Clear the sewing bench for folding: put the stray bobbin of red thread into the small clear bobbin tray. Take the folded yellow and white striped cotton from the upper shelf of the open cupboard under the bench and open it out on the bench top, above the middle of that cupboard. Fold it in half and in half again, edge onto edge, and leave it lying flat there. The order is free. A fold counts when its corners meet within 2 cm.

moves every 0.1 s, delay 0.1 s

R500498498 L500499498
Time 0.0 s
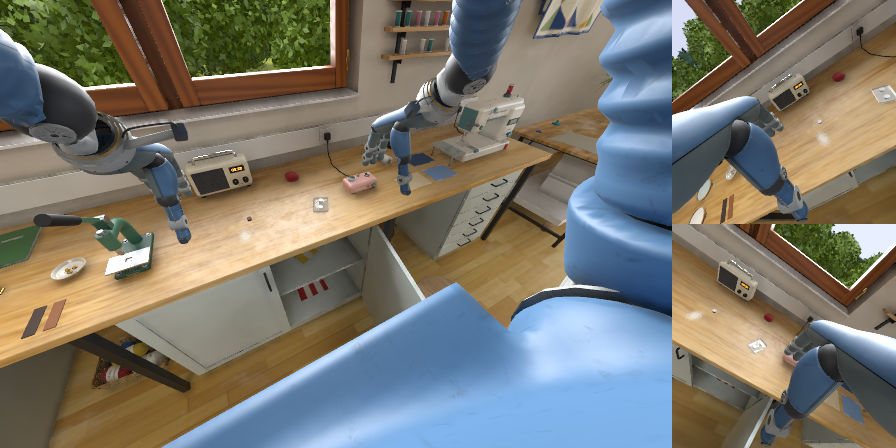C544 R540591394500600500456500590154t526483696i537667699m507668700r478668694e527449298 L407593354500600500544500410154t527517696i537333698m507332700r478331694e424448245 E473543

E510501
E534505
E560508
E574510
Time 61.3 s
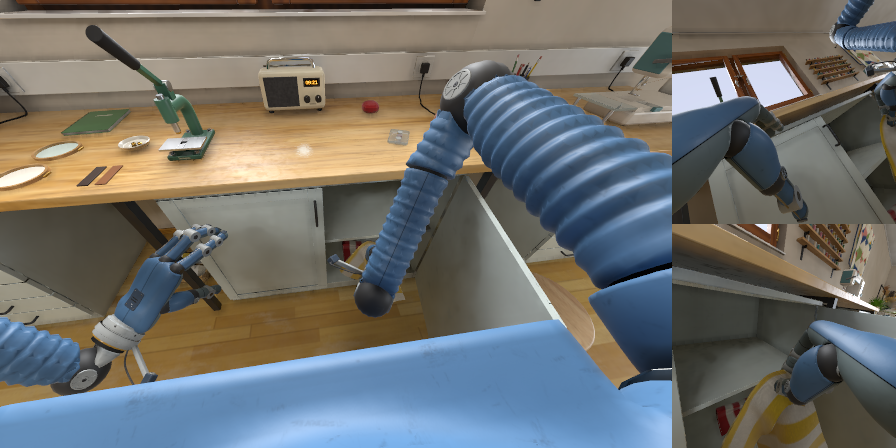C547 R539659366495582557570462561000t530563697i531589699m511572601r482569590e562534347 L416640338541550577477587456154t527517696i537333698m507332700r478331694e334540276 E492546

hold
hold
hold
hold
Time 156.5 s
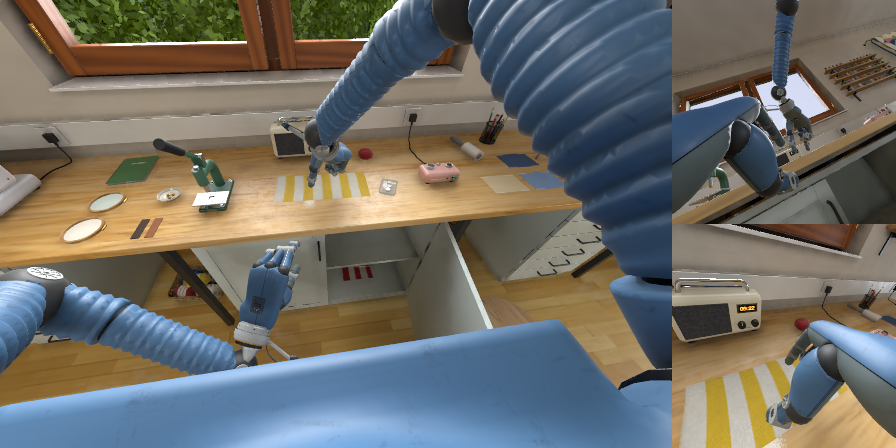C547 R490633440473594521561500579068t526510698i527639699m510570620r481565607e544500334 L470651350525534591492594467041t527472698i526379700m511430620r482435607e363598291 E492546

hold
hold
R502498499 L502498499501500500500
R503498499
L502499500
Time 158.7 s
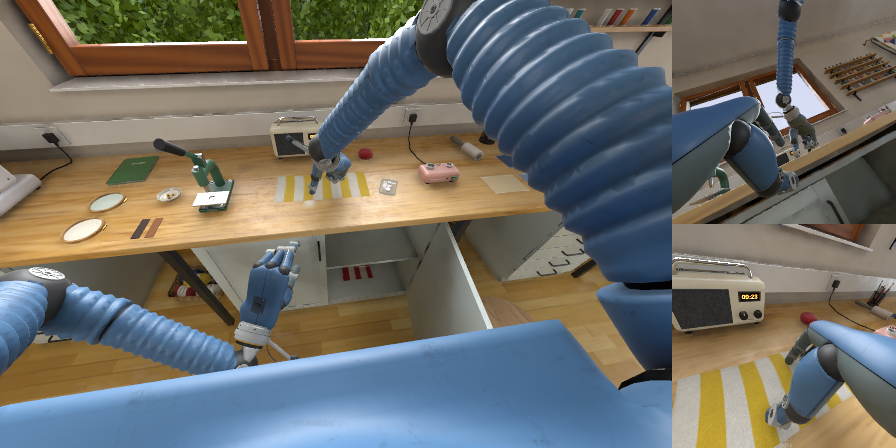C547 R490645443472594520558499582071t528509698i526642700m510570620r481565607e543510337 L470651350524534591492594467041t527472698i526379700m511430620r482435607e363598291 E492546

R502502490499479501500t498494499i500505499
R503501490499478500500t497494499i500504500
R503501489500478500500t496494500i500504500
R502501489500478500500
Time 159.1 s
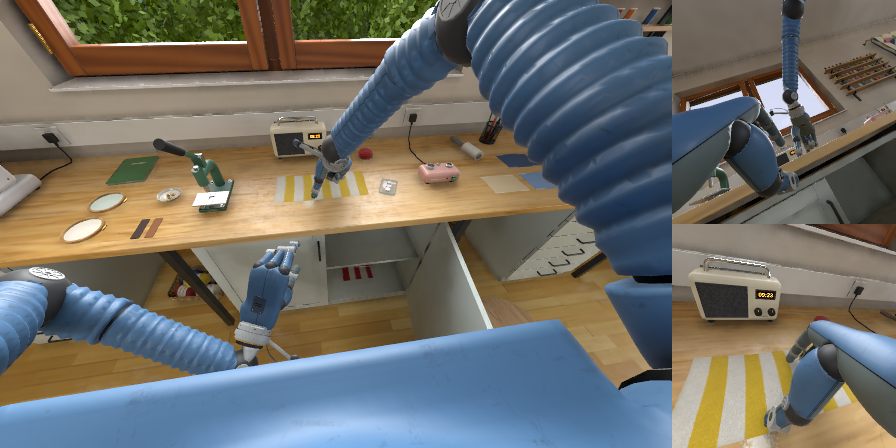C547 R490645441469594513538500592081t527502697i526648699m510570620r481565607e548507338 L470651350524534591492594467041t527472698i526379700m511430620r482435607e363598291 E492546

R502501489500478501500t498496500i501503500
R502501489500478501500
R502501489500478501500t498497500i501502501
R502501489500478501500
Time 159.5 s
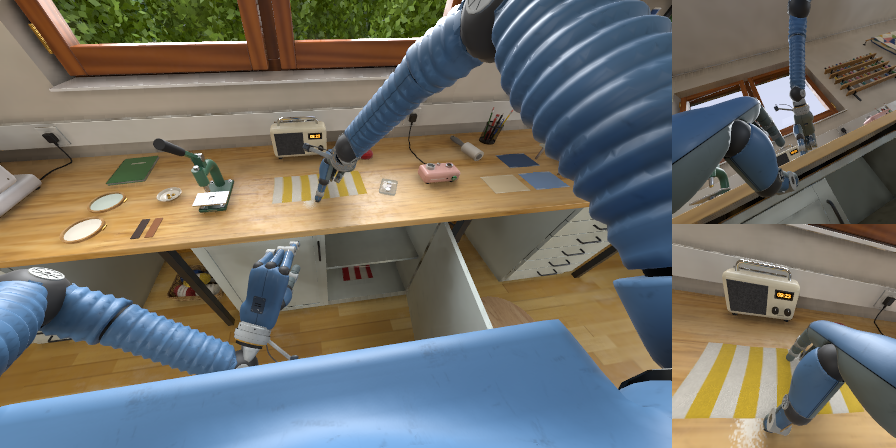C547 R490645438466594506515500599088t527498698i527653699m510570620r481565607e557506339 L470651350524534591492594467041t527472698i526379700m511430620r482435607e363598291 E492546

R502501489500478501500t498497500i500500501
R501501489500478501500t498499500
R501501490499478500500i500498500
R501501490499478500500t499501500i500497500
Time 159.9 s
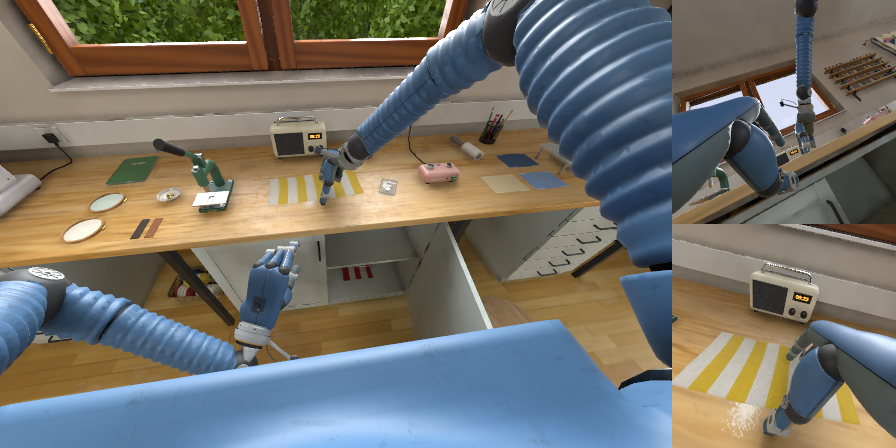C547 R490645435466594498492499600092t526495698i526655700m510570620r481565607e566508340 L470651350524534591492594467041t527472698i526379700m511430620r482435607e363598291 E492546

R500501490499478500500t499502500i500496500
R500501489500478501500t500502500
R501501489500478501500t500502500
R501501489500478501500i500497501
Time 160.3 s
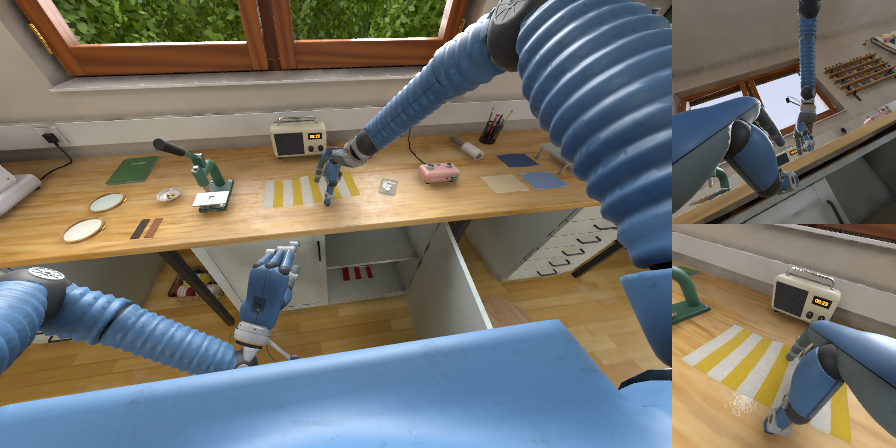C547 R490645432468594489468500595088t526497698i526652699m510570620r481565607e569509341 L470651350524534591492594467041t527472698i526379700m511430620r482435607e363598291 E492546

R501501490500478500500
R500501489500478500500e492521506
R500501489499479500500
R500501488499478500500i501498500
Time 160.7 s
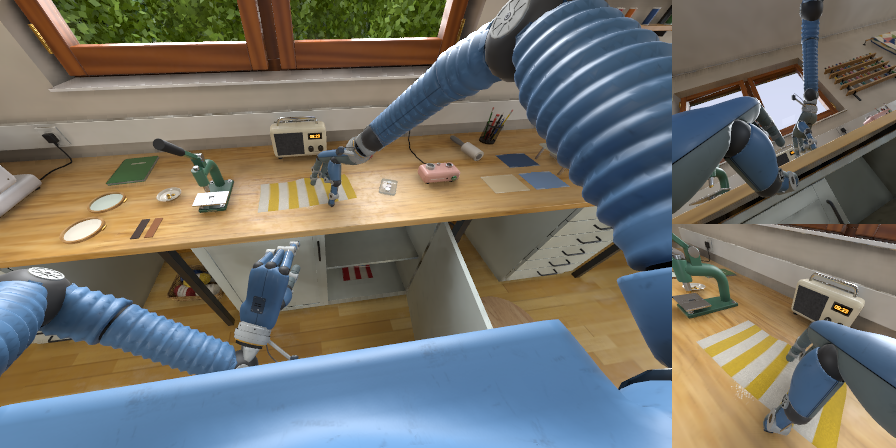C547 R490645429471594482446499584087t526498698i526652700m510570620r481565607e570513342 L470651350524534591491594467041t527472698i526379700m511430620r482435607e363598291 E492546

R500501489499478500500
R500501489499478500500
R500501489500478500500i500499500
R500501488500478500500
